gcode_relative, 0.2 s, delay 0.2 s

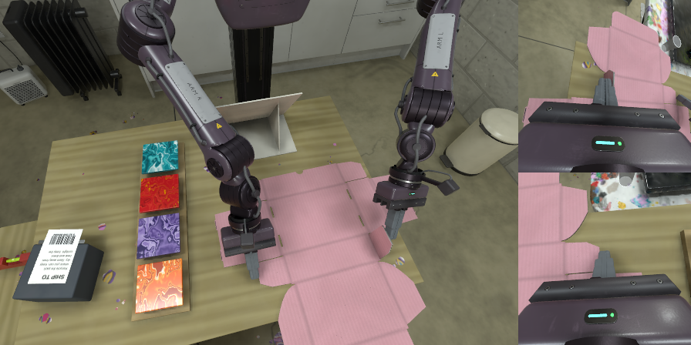R 777 -182 16, 65 -1 -76, 0 -100 2, 0. L 771 143 63, 64 -24 -73, 1 -94 33, 0. Base. Camera 889 -203 668, -49 12 -86, 22 97 1

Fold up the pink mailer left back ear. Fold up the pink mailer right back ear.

T1 G91 G1 X-0.1 Y-1.1 Z0.1 A0.0 B0.0 C0.0 S0.4
T2 G91 G1 X0.7 Y-21.1 Z-12.3 A1.6 B0.0 C0.1 S5.0
